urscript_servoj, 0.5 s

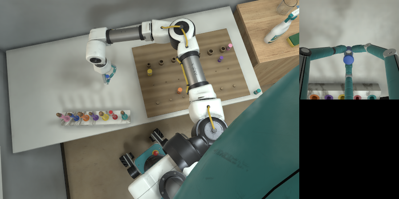R joints 90 32 -101 84 -90 78 29, 561 -84 92, 0 0 -100, -92 -40 0, 13, tips 0 -12 198, 10 6 199, -13 7 199. Torso joints 382. Base. Camera 91 1 1212, 20 -16 -97, -62 -79 0
servoj([1.5726, 0.5552, -1.7639, 1.4681, -1.5732, 1.3608, 0.5045])
rq_move(236)
set_thumb([0.000, -0.012, 0.198])
set_index([0.010, 0.006, 0.199])
set_middle([-0.013, 0.007, 0.199])
set_torso([0.382])
set_base([0.000, 0.000, 0.0000])

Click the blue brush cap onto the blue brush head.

servoj([1.6978, 0.4173, -1.7189, 1.4280, -1.4658, 1.4782, 0.5880])
rq_move(254)
set_thumb([0.000, -0.004, 0.196])
set_index([-0.003, 0.000, 0.194])
set_middle([0.001, 0.000, 0.193])
set_torso([0.380])
set_base([0.000, 0.000, 0.0002])
